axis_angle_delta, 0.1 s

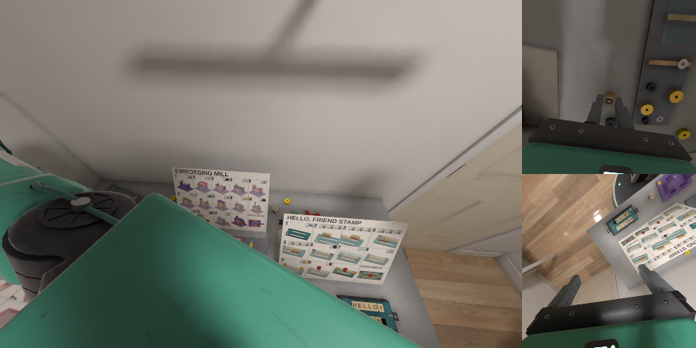R 407 -409 495, 0 0 -100, 0 100 0, 110. L 91 774 50, 1 0 -100, 100 -1 1, 23. Base. Head 29 52. Camera 119 38 829, 54 30 -78, 48 -88 0

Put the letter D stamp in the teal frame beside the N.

right position: -0.1 0.0 0.0
left position: 0.1 -0.1 3.5; rotation: -0.69 -0.26 0.68 0.5; gripper: 0.0
base: 0.0 0.0 0.0
